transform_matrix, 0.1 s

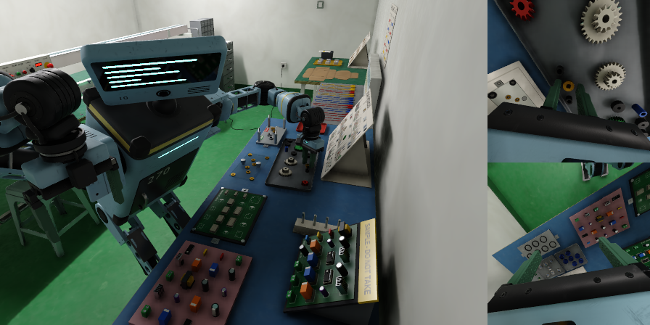R 379 -395 345, 0 0 -100, 0 100 0, 110. L 413 480 28, 0 0 -100, -94 34 0, 29. Base. Camera 843 -562 682, -51 69 -51, 81 58 -2
right matrix: -1.000 0.000 0.002 0.379 0.000 1.000 -0.001 -0.395 -0.002 -0.001 -1.000 0.345; gripper: 0.110
left matrix: -0.344 -0.939 0.000 0.413 -0.939 0.344 0.004 0.480 -0.004 0.001 -1.000 0.028; gripper: 0.029
base: 0.000 0.000 0.000

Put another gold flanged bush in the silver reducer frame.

right matrix: -1.000 -0.001 0.002 0.378 -0.001 1.000 -0.001 -0.395 -0.002 -0.001 -1.000 0.345
left matrix: -0.344 -0.939 0.001 0.413 -0.939 0.344 0.004 0.480 -0.004 0.000 -1.000 0.026
